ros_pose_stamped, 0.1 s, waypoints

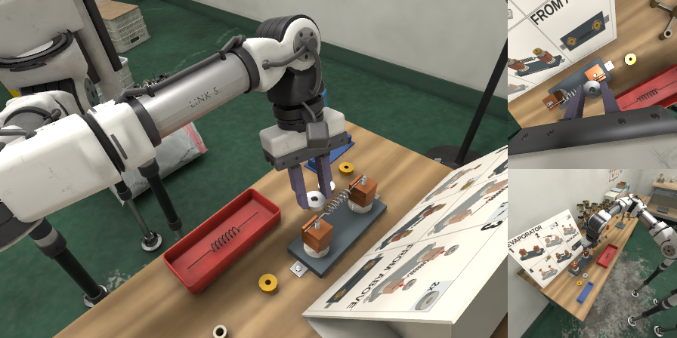R 701 110 122, 27 -14 -95, -49 -87 -1, 30. Camera 870 -199 527, -48 53 -70, 80 60 -10
pose: {position: {x: 0.7014, y: 0.1095, z: 0.1224}, orientation: {x: 0.955, y: -0.252, z: 0.153, w: 0.035}}
gripper: {position: 0.0296}

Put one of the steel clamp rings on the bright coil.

pose: {position: {x: 0.7130, y: 0.0956, z: 0.1216}, orientation: {x: 0.955, y: -0.250, z: 0.154, w: 0.036}}
gripper: {position: 0.0185}
